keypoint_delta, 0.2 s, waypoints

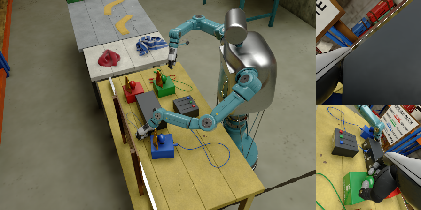R 39 1171 1514, 0 100 0, -37 0 -93, 11, tips 18 28 106, 17 65 108, 6 44 74. L -159 1364 1059, -3 100 5, 92 0 40, 0, tips 17 -36 106, 19 -56 108, 6 -43 75. Base. Camera 2159, -4 71 70, 100 6 0

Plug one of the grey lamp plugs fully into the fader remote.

R500499500497501496501501504t499500501i500500500m500500500 L505500495502500499502500497t500499499i500502500m500500498 B500500500
